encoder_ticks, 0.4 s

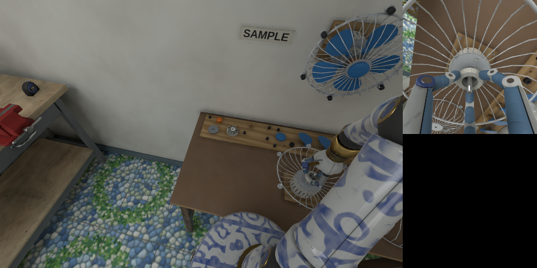R joints 24 27 -3 116 2 37 -22, 425 -183 887, 0 0 -100, 99 -10 0, 41, tips 0 -28 145, 24 14 145, -26 14 146. Torso joints 530. Base. Camera 14 168 1548, 61 14 -78, 23 -97 0
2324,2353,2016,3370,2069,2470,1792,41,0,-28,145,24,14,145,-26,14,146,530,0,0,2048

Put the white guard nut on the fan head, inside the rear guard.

2416,2356,2125,3369,1988,2470,1417,26,1,-14,140,5,1,137,-9,7,139,530,0,0,2048
